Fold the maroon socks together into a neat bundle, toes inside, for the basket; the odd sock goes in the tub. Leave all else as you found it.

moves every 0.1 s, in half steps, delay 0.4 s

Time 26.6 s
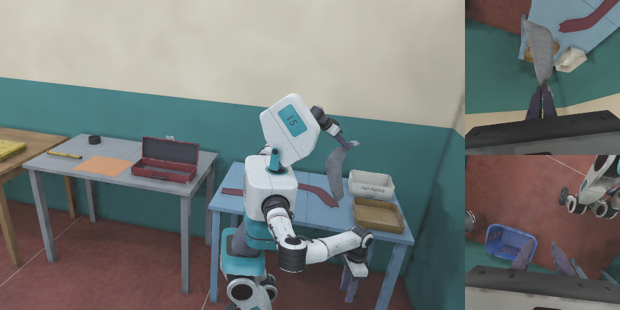C524 R622745482500600500496500600045e551669445 L652655637572566523470500595004e584638689

B539501529
B531500523
R498500499 B522500517
R497500498 L499498497 B513500510
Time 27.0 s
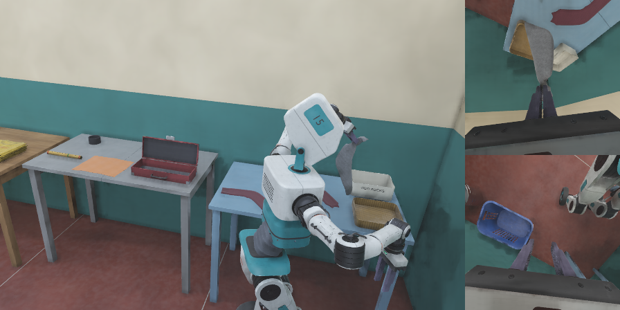C524 R659745497500600499483500599045e595669450 L668655654568566532457500590004e595638697

hold
hold
hold
hold
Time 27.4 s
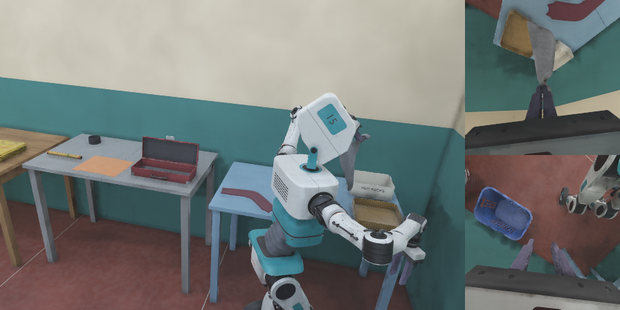C524 R677745505500600499476501597045e619669456 L676655663566566536452500587004e600638701

hold
hold
hold
hold
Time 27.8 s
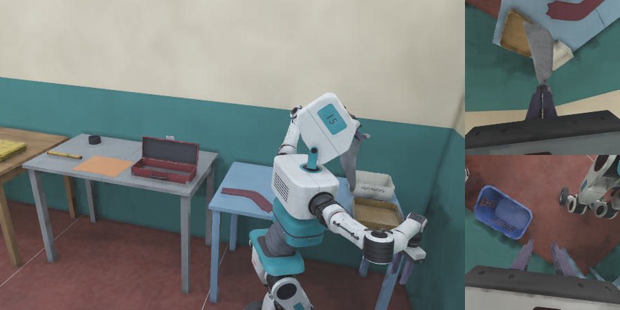C524 R677745505500600500476500597045e621669456 L676655663566566536451500587004e601638702

hold
hold
hold
hold
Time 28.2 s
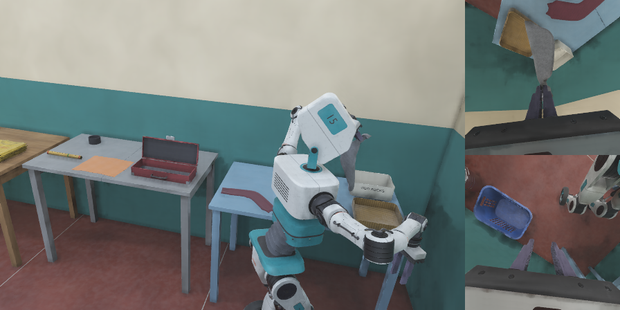C524 R677745505500600499476500597045e621669457 L676655663566566536451500587004e601638702

hold
hold
hold
hold
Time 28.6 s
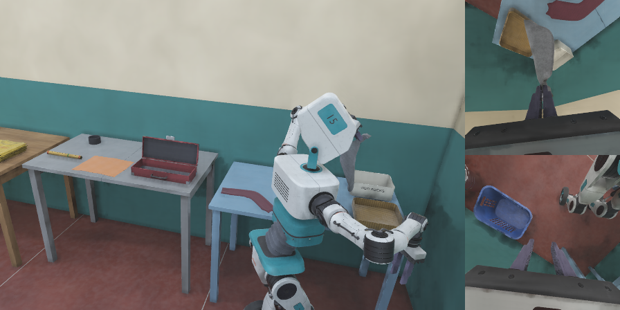C524 R677745505500600499476501597045e621669457 L676655663566566536451500587004e601638702

hold
hold
hold
hold
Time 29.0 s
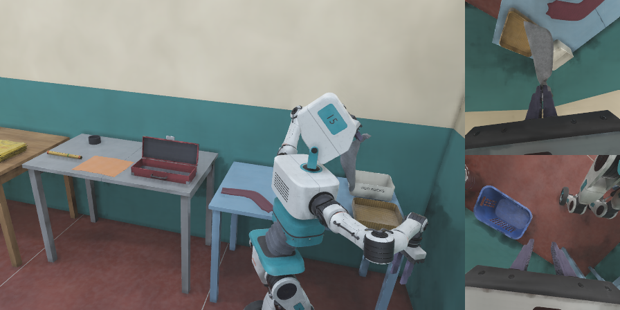C524 R677745505500600499476500597045e621669457 L676655663566566536451500587004e601638702

hold
hold
hold
hold
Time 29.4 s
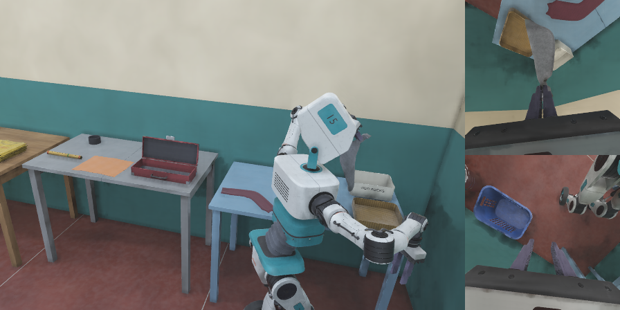C524 R677745505500600499476500597045e621669457 L676655663566566536451500587004e601638702

hold
hold
hold
hold
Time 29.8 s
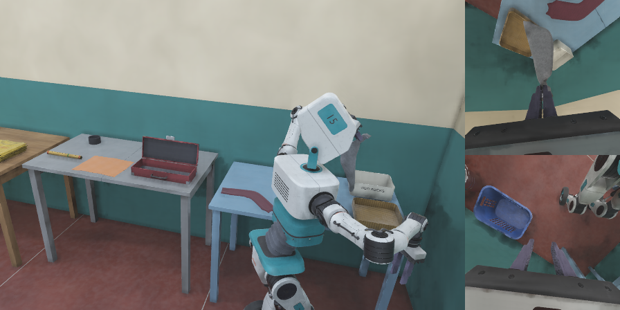C524 R677745505500600499476500597045e621669457 L676655663566566536451500587004e601638702

hold
hold
hold
hold
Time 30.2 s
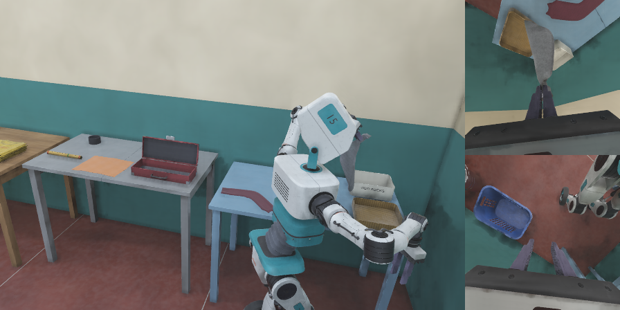C524 R677745505500600499476500597045e621669457 L676655663566566536451500587004e601638702

hold
hold
hold
hold
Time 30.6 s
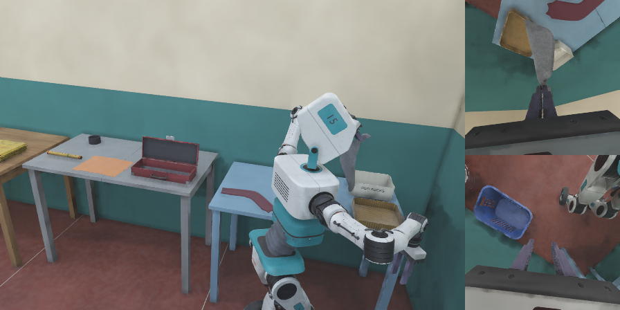C524 R677745505500600499476500597045e621669457 L676655663566566536451500587004e601638702

hold
hold
hold
hold
